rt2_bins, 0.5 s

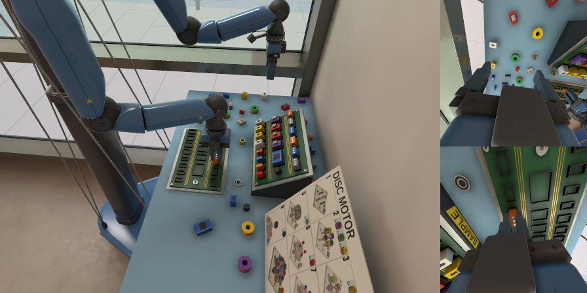R 368 -72 44, 0 0 -100, -100 0 0, 15. L 550 275 207, 0 0 -100, 0 -100 0, 94. Base. Camera 452 -717 761, -8 69 -72, 99 10 0

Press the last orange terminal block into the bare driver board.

0 128 128 125 128 128 128 255 128 128 128 128 128 128 0 128 128 128
